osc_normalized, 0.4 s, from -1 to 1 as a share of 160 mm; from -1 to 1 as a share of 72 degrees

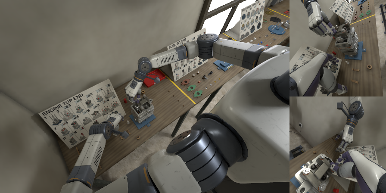R 485 136 224, 0 0 -100, -24 97 0, 0, tips 39 51 118, 22 58 122, 7 44 74, -10 40 66, -21 39 60. L 417 298 169, 0 0 -100, -67 74 0, 81, tips 15 2 124, 24 -95 125, 6 -95 125, -10 -40 66, -21 -39 59. Base. Camera 88 344 950, 44 -31 -84, -58 -82 0

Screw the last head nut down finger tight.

[0.000, 0.000, 0.000, 0.000, 0.000, 0.000, 0.83, 0.004, -0.070, 0.002, -0.005, 0.046, 0.000, 0.000, 0.000, 0.000, 0.000, 0.000, 0.000, 0.000, 0.000, 0.000, 0.000, 0.000, 0.000, 0.000, 0.000, 0.000, -0.70, 0.000, 0.000, 0.000, 0.000, 0.000, 0.000, 0.000, 0.000, 0.000, 0.000, 0.000, 0.000, 0.000, 0.000, 0.000, 0.000, 0.000, 0.000]
